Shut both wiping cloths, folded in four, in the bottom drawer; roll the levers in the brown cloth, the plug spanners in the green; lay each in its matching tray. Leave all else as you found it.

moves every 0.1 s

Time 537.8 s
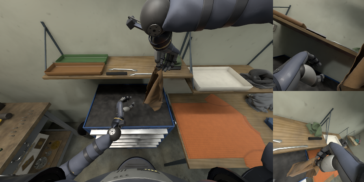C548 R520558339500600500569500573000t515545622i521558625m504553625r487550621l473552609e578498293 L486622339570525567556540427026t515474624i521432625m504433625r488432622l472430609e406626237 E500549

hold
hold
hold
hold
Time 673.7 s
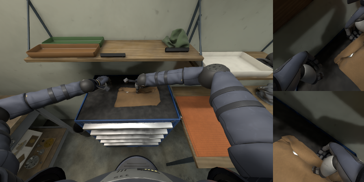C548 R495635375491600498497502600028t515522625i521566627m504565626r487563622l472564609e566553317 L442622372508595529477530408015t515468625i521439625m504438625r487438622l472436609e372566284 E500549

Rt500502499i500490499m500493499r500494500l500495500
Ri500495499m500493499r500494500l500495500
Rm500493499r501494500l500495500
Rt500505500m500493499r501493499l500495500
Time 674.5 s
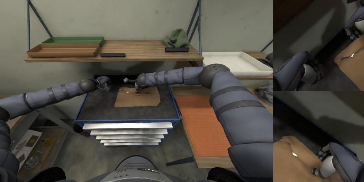C548 R495635375491600498497502600027t516517625i521559626m504559626r487556623l472554609e566553317 L442622372508595529476530408015t515468625i521439625m504438625r487438622l472436609e372566284 E500549

hold
Rm500496498l500499500
Rt500515498
R501504500500501500500t500514498i500494498m500497499
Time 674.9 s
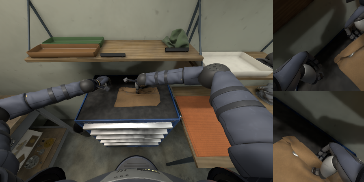C548 R495634375491600498497502600025t515518625i521559626m504558625r487555623l472553609e566553317 L442622372508595529476530408015t515468625i521439625m504438625r487438622l472436609e372566284 E500549

hold
hold
hold
hold
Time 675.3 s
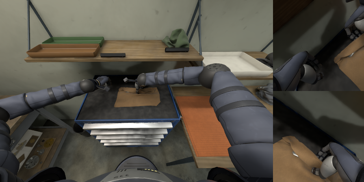C548 R495634375490600498498501600024t515518625i521558626m504557625r487555623l472553609e566553317 L442622372508595529476530408015t515468625i521439625m504438625r487438622l472436609e372566284 E500549

hold
hold
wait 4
R500505499501500500500
R500505499503500500500
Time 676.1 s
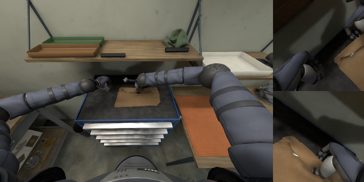C548 R495634375491600499498501600024t515518625i521558626m504557625r487555623l472553609e566553317 L442622372508595529477530408015t515468625i521439625m504438625r487438622l472436609e372566284 E500549

R501505499505501500500r501497499
R501505499505501499500
R500505499505501499500
R500505499505501500500
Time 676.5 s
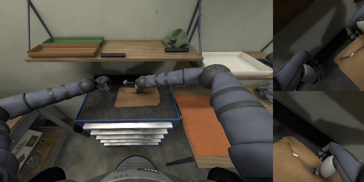C548 R495634375491599507499493600025t515518625i521558626m504557625r487555623l472553609e567553317 L442622372508595529477530408015t515468625i521439625m504438625r487438622l472436609e372566284 E500549

R501505500504501500500
R501505500
hold
hold
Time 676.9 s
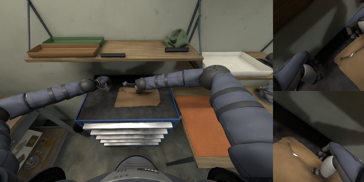C548 R495634375491599510499490599024t515518625i521558626m504557625r487555623l472553609e567554317 L442622372508595529477530408015t515468625i521439625m504438625r487438622l472436609e372566284 E500549

R501504500500500500500
hold
hold
Rl500499500
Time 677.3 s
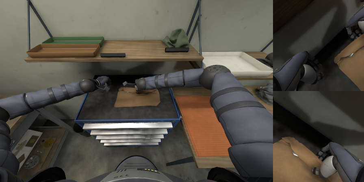C548 R495634375491599510499489599024t515519625i521558626m504557625r487555623l472553609e567554317 L442622372508595529476530408015t515468625i521439625m504438625r487438622l472436609e372566284 E500549

hold
Ri500494499m500497500
hold
Rm500497499
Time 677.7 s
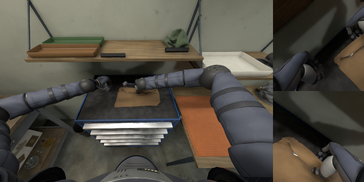C548 R495634375491599511499489599023t515519625i521558626m504557625r487554623l472552609e567554317 L442622372508595529476530408015t515468625i521439625m504438625r487438622l472436609e372566284 E500549

Rt500515498i500493498m500496499
Rl500499500
hold
Rt500515498i499493498m500496499l501498500
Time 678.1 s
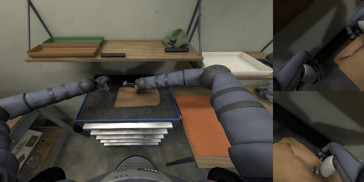C548 R495633375491599511499489599020t515521625i522557626m504556626r487553622l472552609e567554317 L442622372508595529476530408015t515468625i521439625m504438625r487438622l472436609e372566284 E500549

Rr500498499
Ri499493498m501496499
Rt501514497l500499500
hold
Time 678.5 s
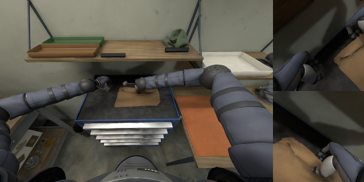C548 R495633375491599511499489599019t515521625i521556626m504555626r487552622l473550609e567554317 L442622372508595529477530408015t515468625i521439625m504438625r487438622l472436609e372566284 E500549

Rm500496498
hold
R500502501t500514498i500495499m500497499r500501500l500501500
R500504501500500499500t500508499i500503500m500505500r500508501l499507501
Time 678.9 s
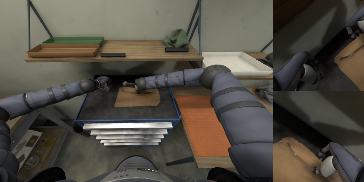C548 R495633375491599510499489599017t515522625i521555626m504555625r487552621l472550609e567553317 L442622372508595529476530408015t515468625i521439625m504438625r487438622l472436609e372566284 E500549

R500507501t500499499i500514500m500512500r500514501l498518501
R500508500501500499500t500490500i500519500m500517500r501518500l500525500
R500505501501500498500t500490500i500519499m500513500l501517499
Ri500510499m500510500r500510499l501508499
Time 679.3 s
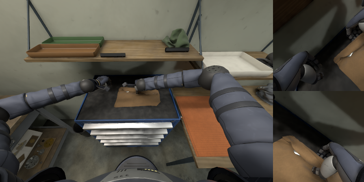C548 R495635374493599511499489599037t515520624i521573626m504570625r488570622l472573610e566554316 L442622372508595529476530408015t515468625i521439625m504438625r487438622l472436609e372566284 E500549

R500499499501501498500m500506500r500506500l501505499
hold
R500499499501500498500i500499500r500502500
R501499501501500498500t499500500
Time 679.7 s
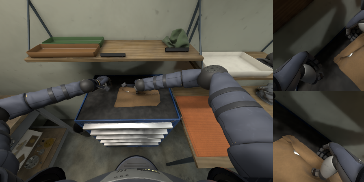C548 R495634374496599513499487599045t515517624i521577625m504576625r488576622l473578609e565554317 L442622372508595529476530408015t515468625i521439625m504438625r487438622l472436609e372566284 E500549

Rt500501500l500501500
R500500501501500499500
R500500500501500498500
R500500500501500498500
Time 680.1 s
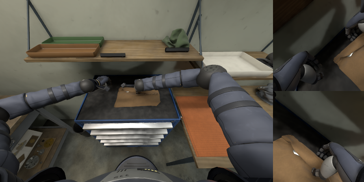C548 R495634375498599514499486599043t515517624i521576625m504576625r488577622l473579609e564554317 L442622372508595529477530408015t515468625i521439625m504438625r487438622l472436609e372566284 E500549

R500499500501501498500
hold
R500500500502500499500
hold
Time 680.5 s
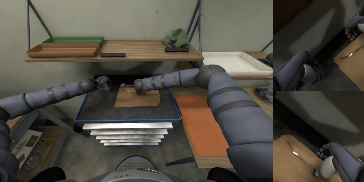C548 R495634375500599516499484599043t515518624i521576625m504576625r488577622l473579609e563554317 L442622372508595529477530408015t515468625i521439625m504438625r487438622l472436609e372566284 E500549

R501500500502500500500
R501499502
R501500502502501500500e503507499
R500500503502501500500e502510499
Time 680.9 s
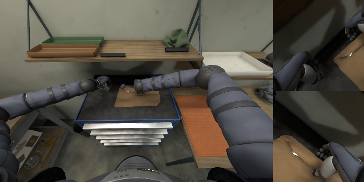C548 R495634376501598518500482598044t515517624i521576625m504576625r488577622l473579609e564555317 L442622372508595529476530408015t515468625i521439625m504438625r487438622l472436609e372566284 E500549

R501500503e502509499
R501500505501500500500e502504499
R501501505e499502500
R501500506
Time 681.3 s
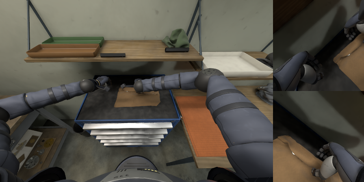C548 R496634377501598520500480598044t515517624i521576625m504576625r488577622l473579609e564558317 L442622372508595529477530408015t515468625i521439625m504438625r487438622l472436609e372566284 E500549

R500500506
R500500505
R500500504
R500500504t499501500
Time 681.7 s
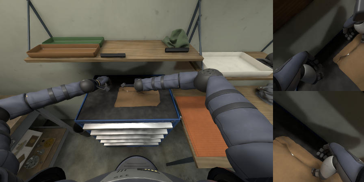C548 R496634379501598520500480598044t515517624i521576625m504576625r488577622l473579609e564558317 L442622372508595529477530408015t515468625i521439625m504438625r487438622l472436609e372567284 E500549

Rt499502500
hold
hold
hold
Rt500502500
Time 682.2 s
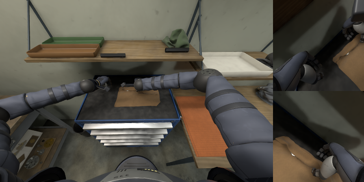C548 R496634380501598520500480598044t514517624i521576625m504576625r488577622l473579609e563558317 L442622372508595529476530408015t515468625i521439625m504438625r487438622l472436609e372567284 E500549

R501498500t501506500i500496500m500495500r500495500l500495500 Lt500506500i500493500m500494500r500493500l501493500
R501493497500500501500t501505500 Lt500509500i500490500m500491500r500490500l501490500
R503487494i500496500 Li500492500
R507482491499500500500t500503499i500499500r500495500l500495500 Ll500496500
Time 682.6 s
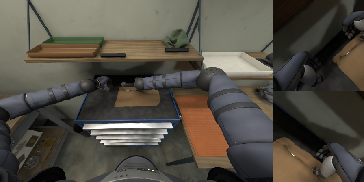C548 R497630378500598520500480598035t515522624i521572625m504571625r488572622l472574609e565557316 L442622372508595529476530408031t515476625i521430625m504430625r487429622l473427609e372566284 E500549

R511480488498500500500t500501500r500499500l500499500e515483498
R515482484497500500500t500502500i500499500m500499500r500496500l500496500e520483496
R519488480496499500500t500506499i500497499m500498499r500497500l500497500e524487494 L501500498
R522495478496498500500t500499500i500499500m499500500r500502500l500502500e526490492 L504500495499499501500e500500500
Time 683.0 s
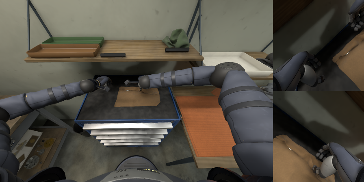C548 R504624371500599515499485599029t515526624i521570624m504570625r488568622l472569609e574550315 L442623371508595529477530407032t515477625i521429625m504429626r487428622l473426609e372567284 E500549

R523500477495498500500m500501500 L509500491497498501500
R523501476495499500500 L512500488496497501500
R522501476496499500500 L513500486495497501500
R521502475496498500500 L515501483494496501500
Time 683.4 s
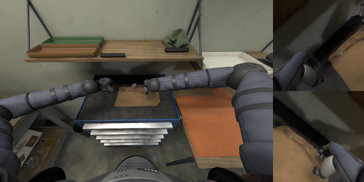C548 R513624360499600509497491600033t515523624i521571625m504571625r488572622l472573609e585548310 L447623366505597523480524405033t515477625i521429625m504429626r487428622l473426609e373567285 E500549

R520502475495498499500 L517501482494495501500
R519504475495498499500e519496489 L518502481494495501500
R517509476496499500500e517497490 L517503481494496502500
R512515480496499500500e511505493 L517503482494496502500
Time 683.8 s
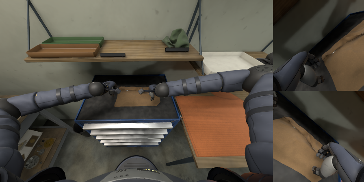C548 R521627349499600503495497600033t515522624i521571625m504571625r488572622l472573609e594547305 L454624357502599515487515402033t515477625i521429625m504429626r487428622l473426609e377569289 E500549

R507518486497499500500e507509496 L518503483494496501500
R503518493 L518504483494496501500
R500513498499500500500 L517505483495497501500
R499507500 L516508483495498500500e510503509
